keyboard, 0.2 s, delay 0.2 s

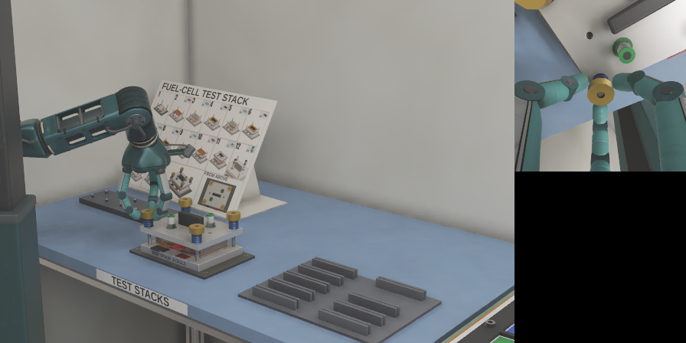R -223 552 1633, 1 100 0, -16 0 -99, 31, tips 0 -24 152, 21 12 152, -20 12 152. Base. Camera 641, 0 27 96, 100 0 0

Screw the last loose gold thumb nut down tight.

> e6 x23 thumb 0 13 -7 index -17 -10 -9 middle 16 -8 -8
